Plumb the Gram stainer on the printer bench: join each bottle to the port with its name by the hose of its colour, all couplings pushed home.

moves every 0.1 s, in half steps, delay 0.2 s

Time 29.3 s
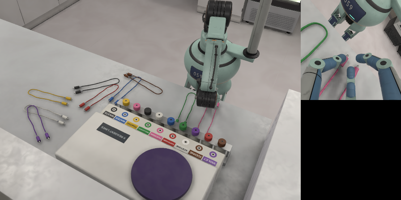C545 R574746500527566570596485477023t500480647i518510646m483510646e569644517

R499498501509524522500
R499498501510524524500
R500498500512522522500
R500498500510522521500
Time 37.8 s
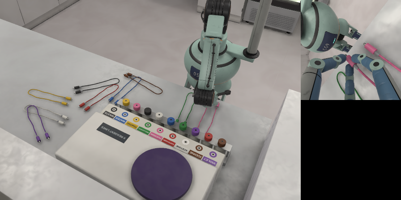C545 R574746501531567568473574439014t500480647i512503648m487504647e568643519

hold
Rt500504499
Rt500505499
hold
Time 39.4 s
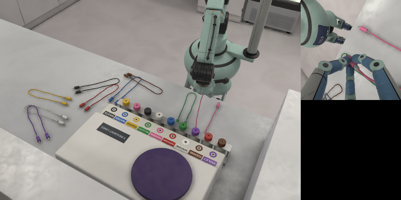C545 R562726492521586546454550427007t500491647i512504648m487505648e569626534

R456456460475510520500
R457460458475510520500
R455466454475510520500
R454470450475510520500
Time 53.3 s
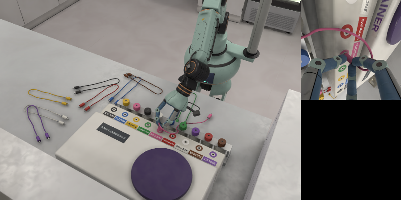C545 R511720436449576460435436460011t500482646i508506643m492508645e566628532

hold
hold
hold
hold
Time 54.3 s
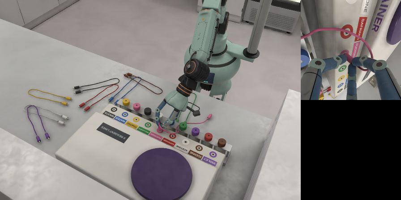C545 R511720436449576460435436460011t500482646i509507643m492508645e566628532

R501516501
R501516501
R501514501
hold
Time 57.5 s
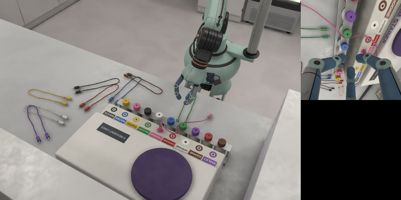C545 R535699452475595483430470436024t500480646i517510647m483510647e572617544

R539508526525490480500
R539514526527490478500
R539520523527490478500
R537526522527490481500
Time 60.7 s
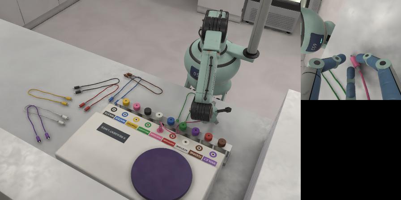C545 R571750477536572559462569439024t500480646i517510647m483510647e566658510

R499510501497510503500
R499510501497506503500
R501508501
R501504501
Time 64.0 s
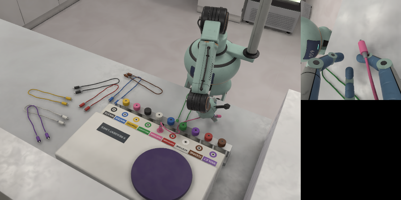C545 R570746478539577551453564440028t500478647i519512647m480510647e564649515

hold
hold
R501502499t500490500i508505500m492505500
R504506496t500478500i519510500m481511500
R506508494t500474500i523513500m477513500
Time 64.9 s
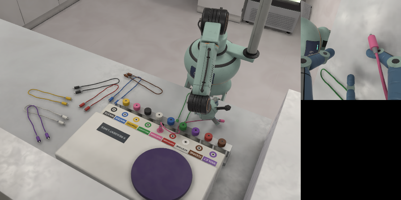C545 R571748476539576551453564440078t500452647i540523647m460523647e565651514

hold
hold
hold
hold
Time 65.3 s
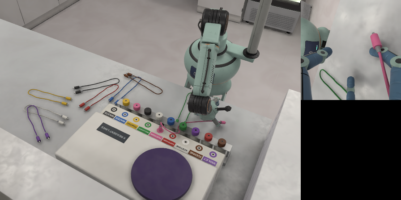C545 R572748476539576551453564440085t500450647i544525647m456525647e565651514

R501500501494500503500
R503500503490500507500
R506500506483500512500
R507500504479500516500
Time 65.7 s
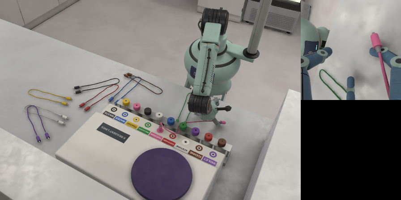C545 R572748476538578550452563439085t500449646i544525647m456525647e565650514

R507500504478500517500
R507502504476500519500
R506502506476500519500
R506500506476500519500
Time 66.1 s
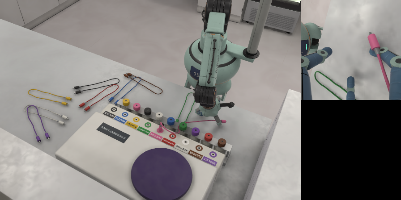C545 R573749477530588538446548431085t500449646i544525647m456525647e569640520

R506500506478500517500
R507500504480500514500
R506502503486500512500
R503502503490500507500
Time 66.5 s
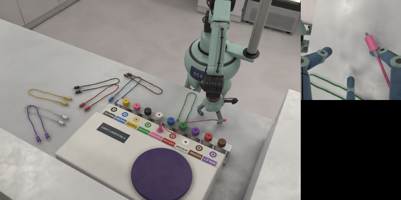C545 R574749477517596522441528424085t500449646i544525647m456525647e573631527

hold
R500500500499500501500
hold
hold
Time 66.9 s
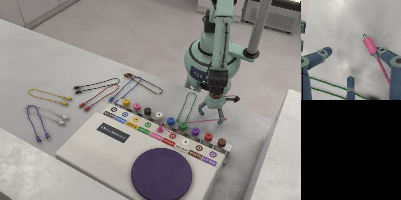C545 R575750478511598514440518422085t500449646i544525647m456525647e575627530

hold
R504500501t500494500i505503500m495503500
R511500503t500482500i516509500m485509500
R520500505t500473500i523513500m477514500
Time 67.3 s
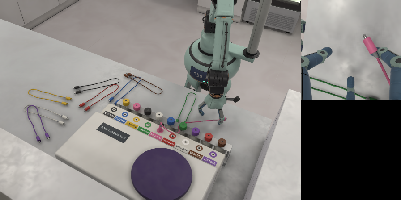C545 R575750478511598514440518422085t500449646i544525647m456525647e575627530

R524500507t500480500
R523500505t500489499
R520502505
R516502504
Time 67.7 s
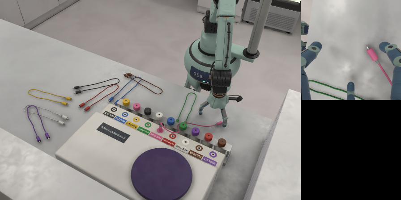C545 R578750479511598514439518422133t500425647i564537647m436537647e577626531

R511500503
hold
hold
hold
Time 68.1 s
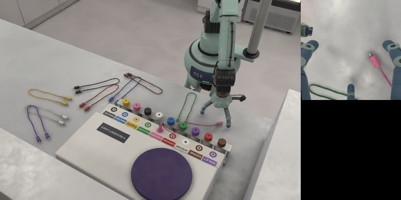C545 R582750480511598514439518422139t500422646i567539647m433539647e578626531

hold
R500492497503502497500t500513501i491495500m510494500
R498482493506506494500
R496472485510512490500t500512500i491495499m509494499
R493466479512516484500t500506499i492495499m509495499
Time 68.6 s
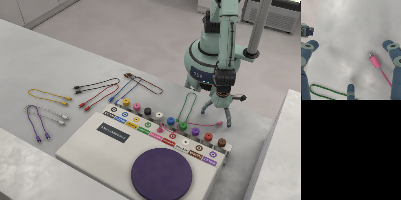C545 R582749480512598515439519423135t500424646i565538647m435538647e578626531

R490468476515518481500t500504500i491495500m510494500
R491474475517520480500t500504500i490494500m511494500
R493486473517520480500t500505500i490494500m511494500
R493498476518520481500t500507500i490494500m511494500
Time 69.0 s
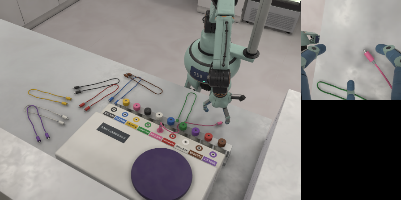C545 R581742476524595521434532432107t500437646i553531647m448530646e575628529

R493512476518522481500t500508500i490494500m511494500
R493524476515522481500t500509500i490494500m510494500
R495532479512518484500t500509500i490494500m510494500
R497532483510512487500t500508500i489494500m510494500
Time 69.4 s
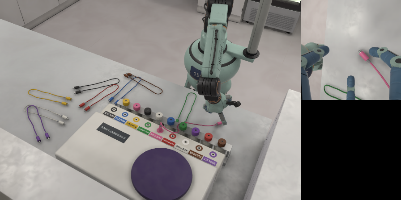C545 R580741470541587528430550449083t500445647i542524647m461523647e569637522

R500526492504506493500t500512500i489494500m510494500
R500518500t500512500i489494500m510494500
R500508503500502500500t500512500i489494500m510494500
Rt500512500i494496500m504497500
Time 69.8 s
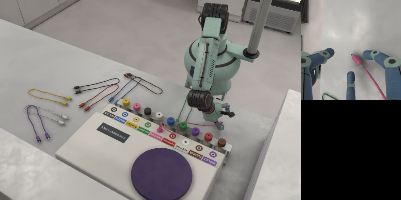C545 R579747467552580530431560460058t500456647i529517647m472516647e565647516

Rt500512500i495497500m505497500
Rt500512500i496498500
Rt500503499i494497498m506497498
Rt500509496i485492493m514492493
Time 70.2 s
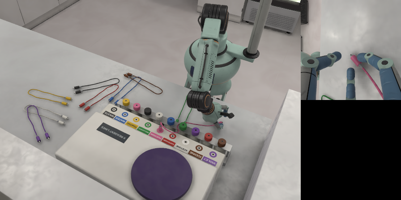C545 R579749467552580530430560460034t500471647i520512647m480511647e565647516

R500502500t500504499i495497498m504498498
R500504500t500510497i491494496m509495496
R500508500t500497502i508504504m493504504
R500510500t500498502
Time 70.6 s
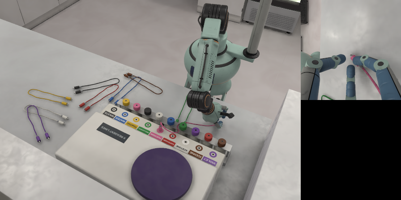C545 R579749467552580530430560460012t500481644i509506643m490506643e565647516

R500512500m492505504
R501512499
R501510499
R500508500
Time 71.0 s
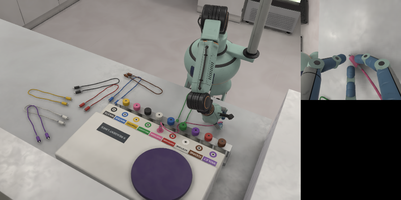C545 R579751467552580530430560460021t500480646i516509646m484509646e565648516

R500506500
R500504500
hold
hold
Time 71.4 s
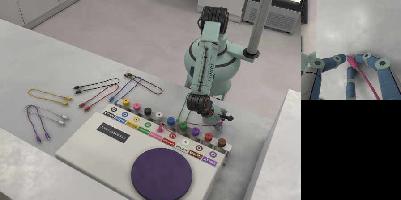C545 R580753467552580530430560460023t500480647i517510647m483510647e565649515

Ri494497501m506497501
hold
hold
Ri499501501m501501501
Ri499503500
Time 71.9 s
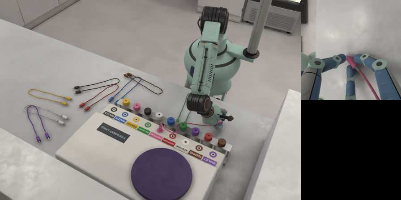C545 R580753467552580530430560460018t500480647i514507648m486507648e565650515

hold
hold
hold
hold
Rt500504500i487493493m513493493
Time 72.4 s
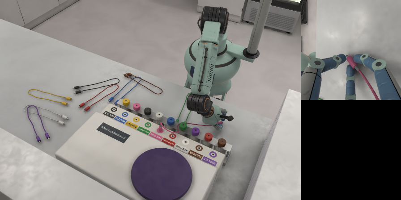C545 R580753467552580530430560460018t500480647i514507648m487507648e565650515

hold
Ri488494494m512494494
Ri489498495m511499495
Rt500502500i489500496
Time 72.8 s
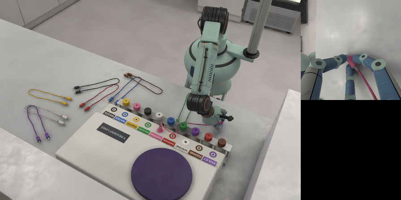C545 R580753467552580530430560460013t500483647i513504647m488504647e565650515

Rt500503500
hold
hold
hold
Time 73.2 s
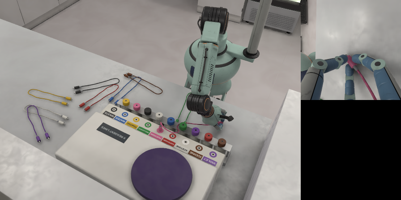C545 R580753467552580530430560460012t500484647i513504647m488504647e565650515

R500496500
R500490500
R499482501
R496472501
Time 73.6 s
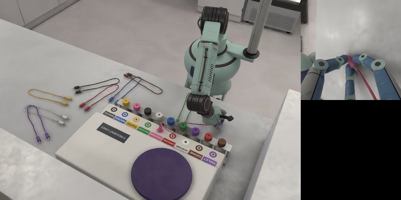C545 R580752467552580530430560460011t500485647i513505647m488504647e565649515

R489452503499500504500
R479432505496500510500
R469428509493500513500
R458434512493502516500
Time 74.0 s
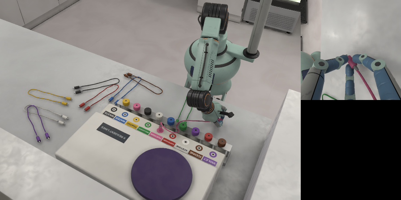C545 R578746467551581529430559460011t500485647i513505647m488504647e565645518

R449440515493502518500
R444446518492502520500
R441452518489502523500
R442458516489502526500
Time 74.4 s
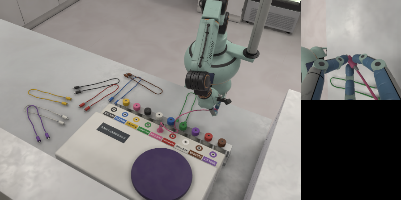C545 R569731469541588524423548458011t500485647i513505647m488504647e565633527

R438462518489502526500
R435466518489502526500
R432470515488502527500
R431474514489502528500
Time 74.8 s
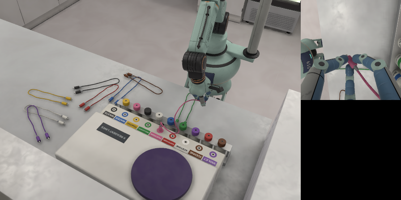C545 R555722473525596515415529456011t500485647i513505647m488504647e566624537

R427478515489502528500
R425482514488502530500
R424484515486502531500
R428486514485502530500
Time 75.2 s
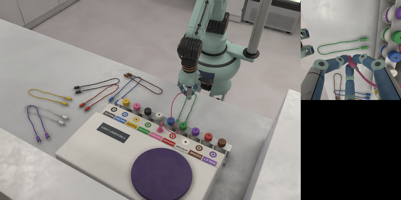C545 R539716476505600506411507456011t500485647i513505647m488504647e567618546

R428488514486504528500
R429490512488504530500
R427492510486502531500
R427496510486502531500
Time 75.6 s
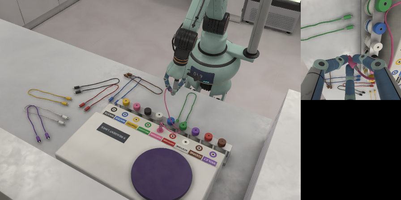C545 R522713479484599496411483458011t500485647i513505647m488504647e567614552

R425500505486504531500
R422504500486504531500
R424512493486504528500
R430518485488502527500
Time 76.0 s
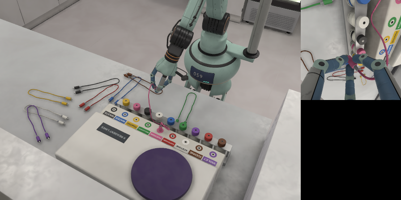C545 R505712481462591486416459463011t500485647i513505647m488504647e567613556

R447532480489502523500
R463542475492502517500
R480540480496500510500
R491530489
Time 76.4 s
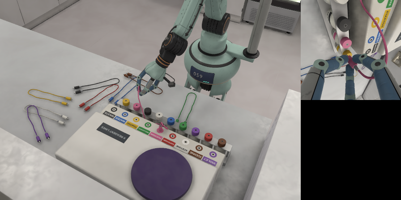C545 R490715478445581479425441469011t500485647i513505647m488504647e562616552

R497516497499500501500
hold
hold
hold
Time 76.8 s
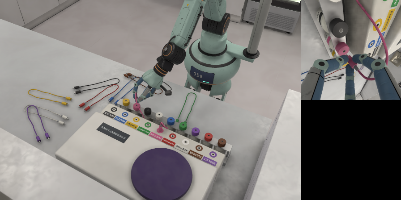C545 R487722475441578478428437471011t500485647i513505647m488504647e560619547

R500502500499500499500
R501504499499500496500
R501506499499500496500
R500506497500500497500
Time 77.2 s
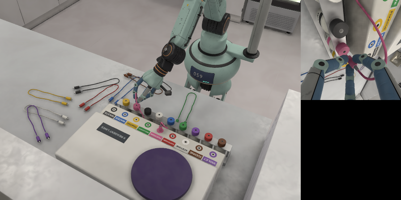C545 R487722475442578477427438471011t500485647i513505647m488504647e560619547

R501508499
R500508500
R500506500
R500506500
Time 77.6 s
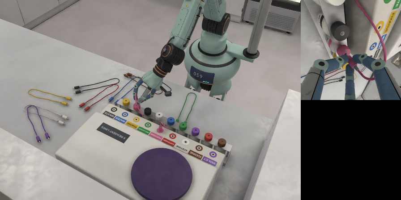C545 R487724474443579477426439471011t500485647i513505647m488504647e559620546

hold
R501504501
R500506500
hold
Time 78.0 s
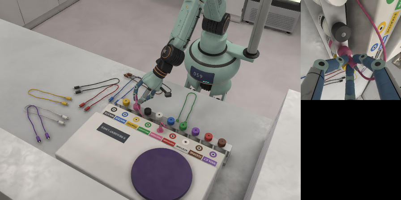C545 R487725474443579477426439471011t500485647i513505647m488504647e559620546

R500506500
R500508500
R500500500
hold
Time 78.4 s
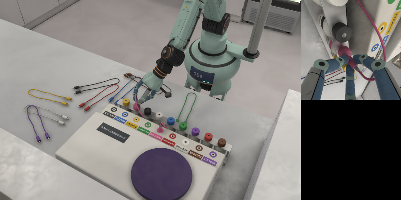C545 R487725475443579477426439471011t500486647i512506647m488505647e559620546

Rt500498500
hold
hold
hold
R499498499
